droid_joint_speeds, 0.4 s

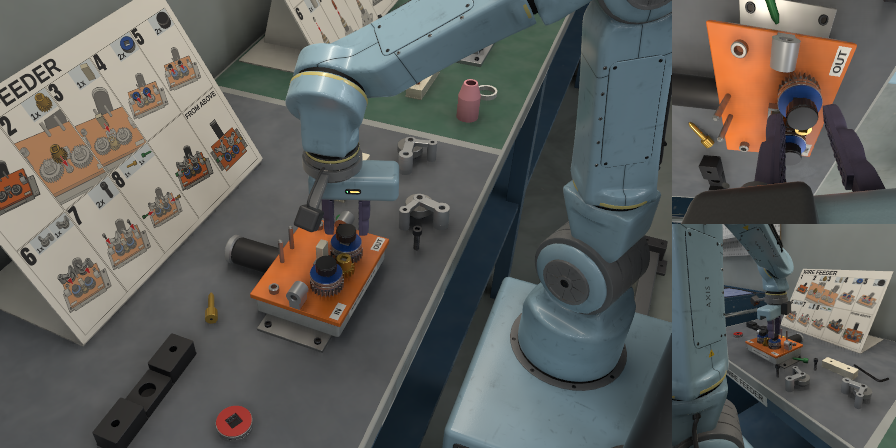R joints 23 0 49 120 -19 70 77, 364 152 93, 0 0 -100, -94 -35 0, 31. Torso joints 356. Camera 63 773 698, 33 -68 -66, -91 -41 -3

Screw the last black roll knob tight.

[-0.08, -0.03, -0.02, 0.03, 0.03, 0.00, -1.84, 0.58, 0.000]
